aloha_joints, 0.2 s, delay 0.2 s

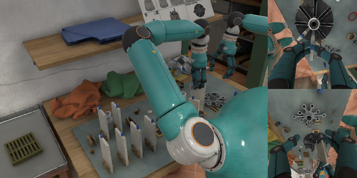R joints 98 94 -48 117 117 -90 -128, 428 -251 188, 0 26 -97, -100 0 0, 69, tips 0 -44 146, 12 42 147, -12 43 146. L joints 151 35 -92 96 -53 81 64, 384 -72 207, -3 2 -100, 92 -39 -3, 4, tips 0 11 145, 12 -10 146, -12 -10 146. Torso joints 381. Base. Camera -257 574 753, 74 -41 -53, -51 -86 -6
[2.632, 0.613, -1.607, 1.680, -0.930, 1.408, 1.114, 0.03, 0.000, 0.011, 0.145, 0.012, -0.010, 0.146, -0.012, -0.010, 0.146, 1.712, 1.632, -0.846, 2.038, 2.050, -1.571, -2.225, 0.55, 0.000, -0.044, 0.146, 0.012, 0.042, 0.147, -0.012, 0.043, 0.146, 0.381, 0.000, 0.000, 0.000]

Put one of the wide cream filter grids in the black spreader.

[2.618, 0.612, -1.615, 1.697, -0.946, 1.387, 1.122, 0.00, 0.000, -0.010, 0.135, 0.012, 0.006, 0.139, -0.012, 0.006, 0.139, 1.712, 1.632, -0.846, 2.038, 2.050, -1.571, -2.225, 0.55, 0.000, -0.044, 0.146, 0.012, 0.043, 0.147, -0.012, 0.043, 0.146, 0.381, 0.000, 0.000, 0.000]
